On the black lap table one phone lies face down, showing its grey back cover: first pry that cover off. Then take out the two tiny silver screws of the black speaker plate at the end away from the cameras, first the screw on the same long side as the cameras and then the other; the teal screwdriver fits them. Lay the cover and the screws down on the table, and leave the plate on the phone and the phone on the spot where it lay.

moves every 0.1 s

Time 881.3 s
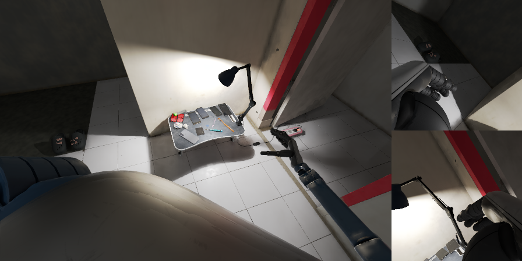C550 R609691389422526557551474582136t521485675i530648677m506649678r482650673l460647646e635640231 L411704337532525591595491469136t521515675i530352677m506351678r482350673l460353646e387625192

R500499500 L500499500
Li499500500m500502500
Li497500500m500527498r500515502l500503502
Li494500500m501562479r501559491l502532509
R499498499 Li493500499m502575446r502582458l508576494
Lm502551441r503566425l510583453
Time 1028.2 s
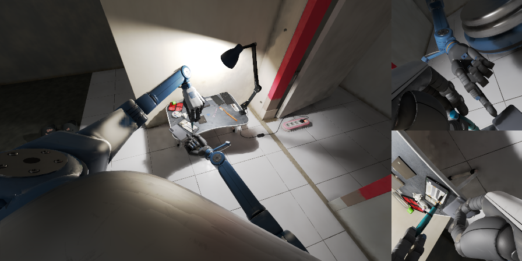C550 R487687406438463569475593528000t546611635i541656673m507557591r486554583l469553578e570657253 L491682429500600495443505582004t522445677i534420678m509419677r486439579l468440572e431613363

L498501498500481500500
L498501498500476500500
L497500498501473499500
L497501498501473499500
L497501497500473499500
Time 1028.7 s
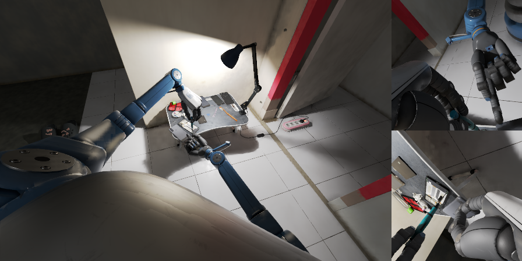C550 R487687406438463569475593528000t546611635i541656673m507557591r486554583l469553578e570657253 L491682429502600496413504549004t522445677i534420678m509419677r486439579l468440572e417620355

L498501497500473499500e470514478
L498501497501473499500
L498501497501473499500
L499501497501472499500
L499501497501472499500
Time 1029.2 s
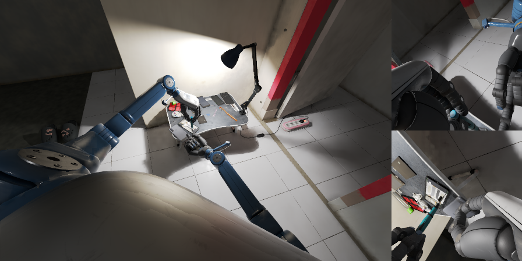C550 R487687406438463569475593528000t546611635i541656673m507557591r486554583l469553578e570657253 L490682428503600498400503500004t522445677i534420678m509419677r486439579l468440572e402627344

L499501496501473499500
L499501497501473499500
L499501497501473499500
L500501496501473499500
L500501496500474500500
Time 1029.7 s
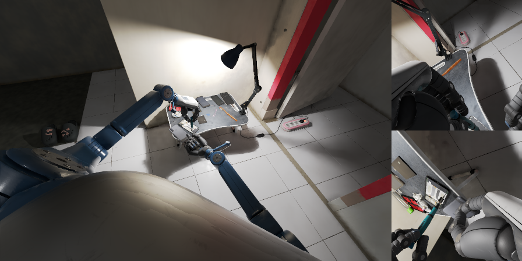C550 R488683406439463569475593528000t546611635i541656673m507557591r486554583l469553578e570653253 L491678428505600500412504452004t522445677i534420678m509419677r486439579l468440572e392628333

L501501496500474500500
L501501497501473501500
L501501497501473501500
L502501497501473501500
L501501497501473501500
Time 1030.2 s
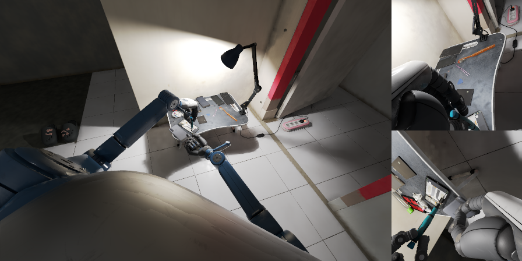C549 R488683406439463569475593528000t546611635i541656673m507557591r486554583l469553578e570653253 L491678427505600503446505416004t522445677i534420678m509419677r486439579l468440572e395636324

L501501497500473501500
L502501498500473501500
L502501498500473502500
L502501498500473502500
L502501498500473502500
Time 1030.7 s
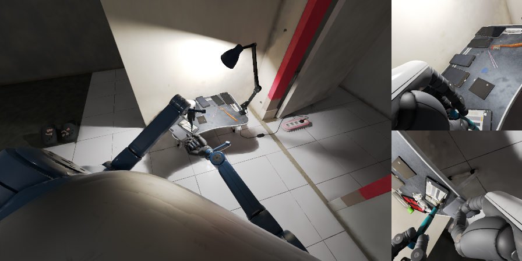C549 R488683406439463570475593528000t546611635i541656673m507557591r486554583l469553578e570653253 L491678427504600504494505400004t522445677i534420678m509419677r486439579l468440572e410648316

L502501499500473502500
L503501499500473502500
L503501499500473502500
L503501499499473502500
L503501499499473502500
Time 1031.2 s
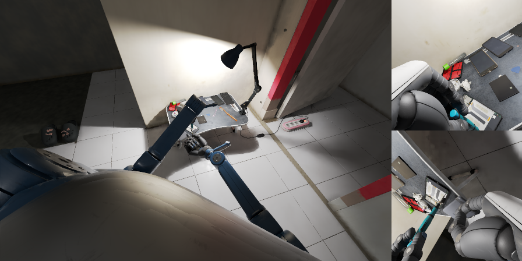C549 R488683406439463570475593528000t546611635i541656673m507557591r486554583l469553578e570653253 L492678427501600505543504410004t522445677i534420678m509419677r486439579l468440572e432653315

L503501499499473503500
L502501500499473502500
L502501500500473502500
L502501500500473502500t500486495i497509497m500506497e538492512
L502501500499473502500
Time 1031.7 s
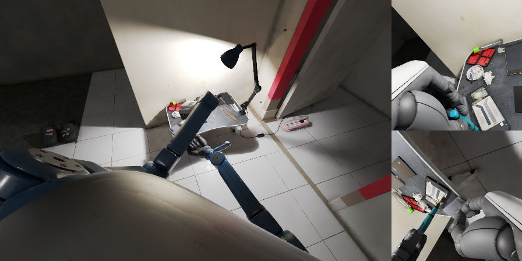C549 R488683406439462570475593528000t546611635i541656673m507557591r486554583l469553578e570653253 L493678427498600505581505442004t521445676i534420678m509419677r486439579l468440572e453652318

L502501500499473501500
L502500500499473501500
L501500501499473501500e542484512
L501501500499478501500t503485496i498507498m500508497e543486505
L502501499499485502500e538488501
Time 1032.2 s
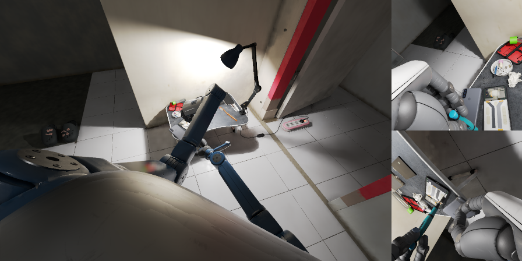C550 R488683406439462570475593528000t546611635i541656673m507557591r486554583l469553578e570653253 L493678427497600503598504483004t518445676i533422678m509418678r486439579l468440572e474645322

L501501499500492502500t505485496
L501501499
L500501499500499501500
hold
hold
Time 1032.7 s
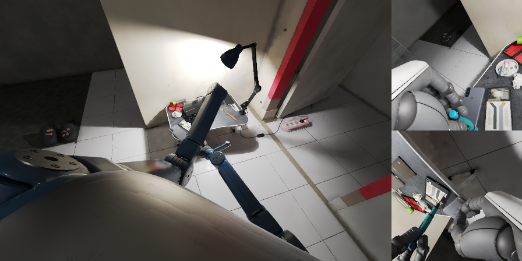C549 R488683406439463570475593528000t546611635i541656673m507557591r486554583l469553578e570653253 L493678428495600503599505488004t519445677i533421678m509418678r486439579l468440572e479644323

L500500498t506486495
L500499498
L500498499
L500497499e504499499
L500496499e506499499
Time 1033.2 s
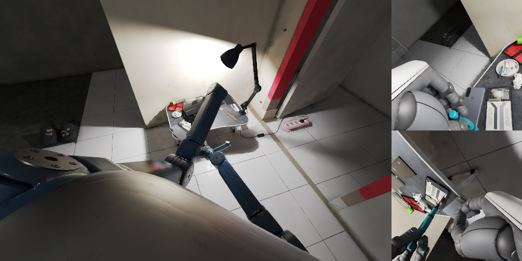C550 R488683406439463570475593528000t546611635i541656673m507557591r486554583l469553578e570653253 L493677427495600502599505488004t521445676i533421678m509418678r486439579l468440572e480644322

L500495499e505498499
L500494500e503498500
L500494500e503498501
Le503499501
hold
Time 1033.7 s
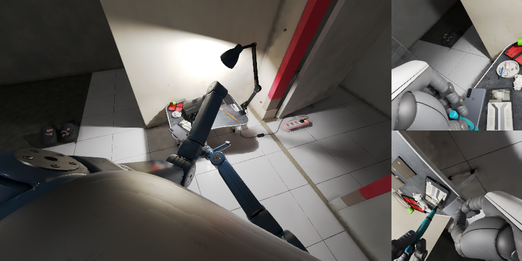C550 R488683406439463570475593528000t546611635i541656673m507557591r486554583l469553578e570653253 L493676427495600502599505487004t521445676i533421678m509418678r486439579l468440572e481643322

hold
L499498499500511500500e483507497
L499498499500524500500e462516493
L498499499500538500500
L498499499500549499500i499506498m499509496e437524479
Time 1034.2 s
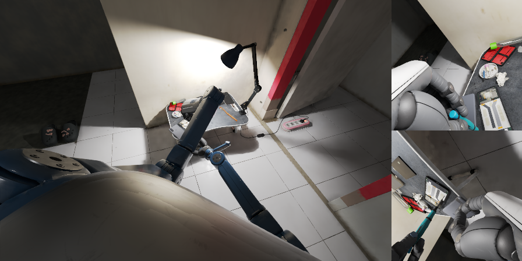C550 R488683406439463570475593528000t546611635i541656673m507557591r486554583l469553578e570653253 L493676427495600503585506448004t522445676i533421678m509418678r486439579l468440572e468649318

L498498498501554499500
L498498498501555499500
L499498498501554498500e425505489
L498498499501552497500
L498497499501549497500
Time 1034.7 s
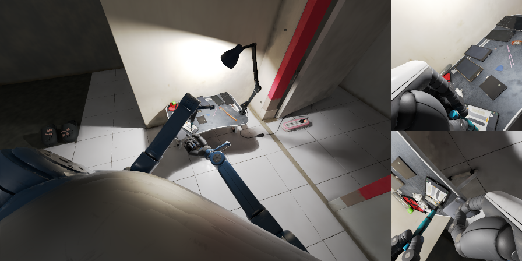C550 R488683406439463570475593528000t546611635i541656673m507557591r486554583l469553578e570653253 L492676428499600504503504400004t522445676i533421678m508418678r486439579l468440572e430654313

L499497499501547497500
L499497499500545497500
L498497500500543497500
L498496501500541497500
L499496501499540497500
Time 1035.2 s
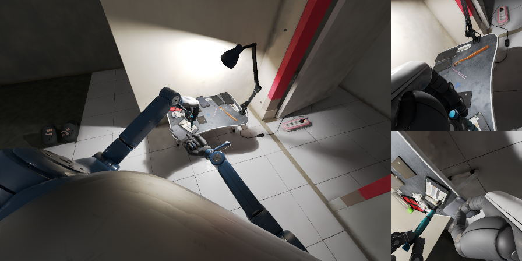C550 R488683406439463570475593528000t546611635i541656673m507557591r486554583l469553578e570653253 L492676428501600502429502429004t522445676i533421678m508418678r486439579l468440572e402641323

L499497501499540497500
L499497502499540497500t502487496m500509496e497477528
L500497501499540497500e505476532
L501497501499540498500e509472537
L499497502499541499500
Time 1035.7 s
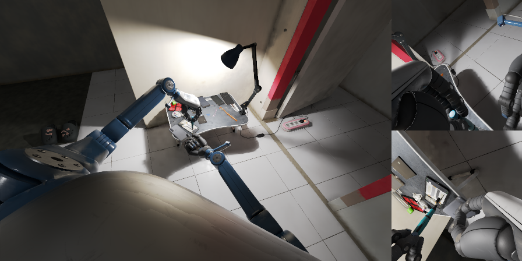C550 R486689405437463568475593528000t546611635i541656673m507557591r486554583l469553578e571659254 L490682427503600500400503495004t522445676i533422678m509418678r486439579l468440572e399631337

L499497502498543499500
L501497501498545499500
L502496501499546500500
L503496500499547501500
L502496500499541501500
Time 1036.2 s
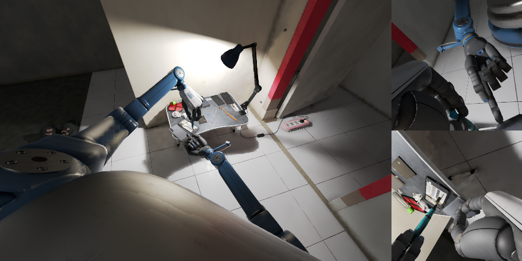C550 R487687406439462569475593528000t546611635i541656673m507557591r486554583l469553578e570657253 L492680428503600496431505572004t522445676i533422678m509418678r486439579l468440572e420618358

L501497500499531502500
L500500500499518502500
L501501499
L500501499
hold
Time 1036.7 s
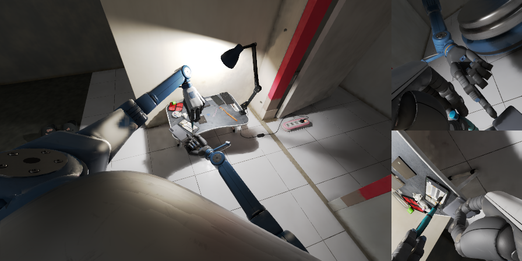C550 R487687406438463569475593528000t546611635i541656673m507557591r486554583l469553578e570657253 L491681428501600495448505586004t522445676i533422678m509418678r486439579l468440572e431613363

hold
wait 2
L500499499
hold
L500500499
hold
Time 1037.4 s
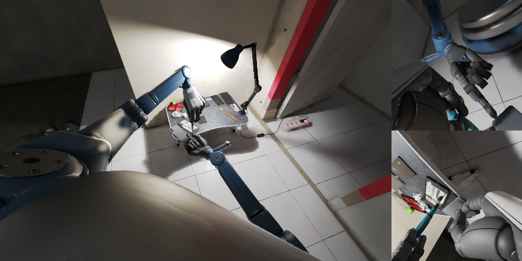C550 R487687406438463569475593528000t546611635i541656673m507557591r486554583l469553578e570657253 L491682428500600495448505585004t522445676i533422678m509418678r486439579l468440572e431613363

L500500499
L500500499
L500500499
hold
hold
L500500499500495500500t501487496m500510496
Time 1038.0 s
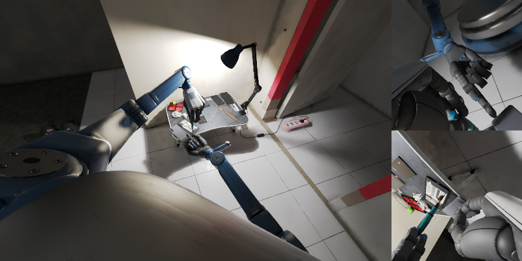C550 R487687406438463569475593528000t546611635i541656673m507557591r486554583l469553578e570657253 L491682428500600495448505585004t522445676i533422678m509418678r486439579l468440572e431613363

L500500499500488500500
L498501498500481500500
L498501498501476500500
L498501498501473499500
L498501498500472499500
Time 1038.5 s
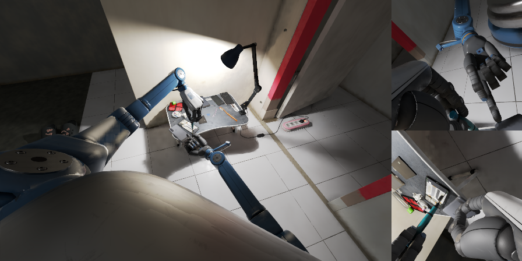C550 R487687406438463569475593528000t546611635i541656673m507557591r486554583l469553578e570657253 L491682428501600496422504562004t521445676i533422678m509418678r486439579l468440572e420619357

L498501498500472499500
L499501498500473499500e470513479
L499501498501473499500
L498501498501473499500
L499501497500473499500
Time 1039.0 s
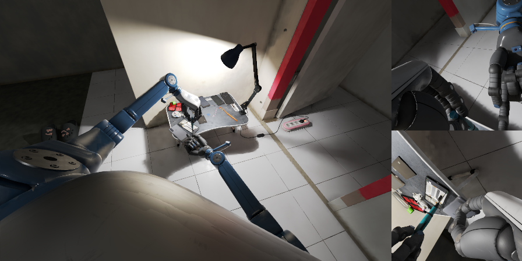C550 R487687406438463569475593528000t546611635i541656673m507557591r486554583l469553578e570657253 L491682428503600497401503516004t521445676i533422678m509418678r486439579l468440572e404626346

L499501498500473499500
L499501498501473499500
L499501497501473499500
L500501497501473499500t502486496i499504498m499510495
L500501498501473500500
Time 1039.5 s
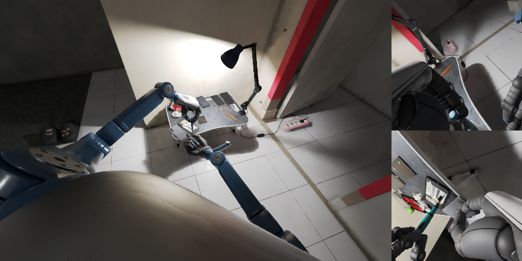C550 R488683406439463569475593528000t546611635i541656673m507557591r486554583l469553578e570653253 L492678428505600499406504467004t521445677i533422677m509418678r486439579l468440572e394626336

L500500498501473500500
L501501497501473500500e501517479
L501501497501473500500
L501501498501473501500
L501501498500473501500
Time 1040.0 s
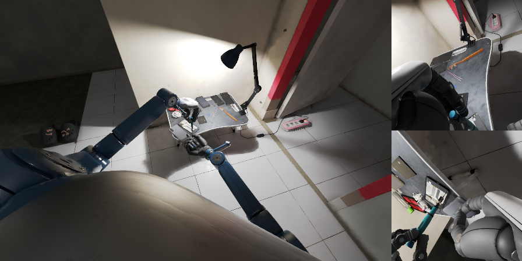C549 R492684408437463568475593528000t546611635i541656673m507557591r486554583l469553578e579654258 L495680430505600502436505423003t521445677i533422677m509418677r486439579l468440572e401636325

L501500499500473501500
L501500499501473501500
L501500499501473501500
L501500499500473502500
L501500499500473502500
